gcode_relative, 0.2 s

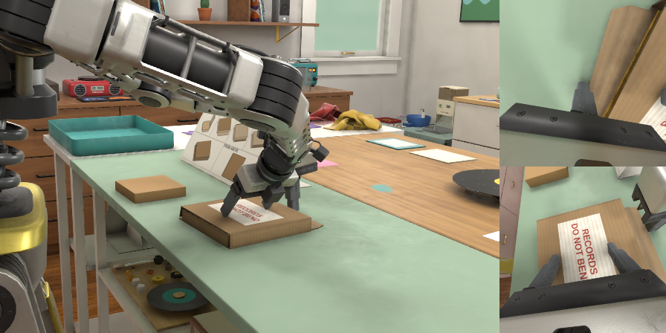R 439 141 46, -14 65 -75, 98 22 0, 90. L 577 215 13, 11 3 -99, -97 -22 -12, 0. Base. Camera 37 -927 402, 35 91 -23, 94 -35 2

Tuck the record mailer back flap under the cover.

T2 G91 G1 X-4.4 Y-0.3 Z2.1 A-0.2 B0.0 C0.0 S0.2
